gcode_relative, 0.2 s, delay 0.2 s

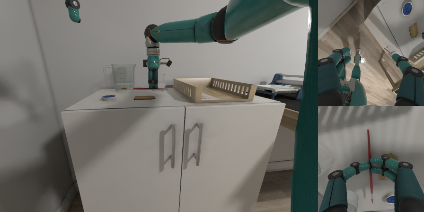R 541 -538 831, -2 2 -100, -60 80 2, 0, tips 0 -11 130, 12 7 131, -12 7 131. L 459 -146 1023, 5 -18 -98, 7 -98 19, 98, tips 0 59 146, 12 -56 147, -12 -56 147. Camera 150 -74 935, 59 -76 -29, -79 -61 0

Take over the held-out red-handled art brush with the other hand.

T1 G91 G1 X-4.1 Y13.8 Z21.5 A3.4 B2.2 C-2.6 S0.1
T2 G91 G1 X18.2 Y-38.0 Z-6.1 A-7.5 B-1.3 C3.0 S73.6
T2 M100 (thumb) 0.0 -4.8 0.0
T2 M100 (index) 0.0 6.4 -0.1
T2 M100 (middle) 0.0 6.4 -0.1
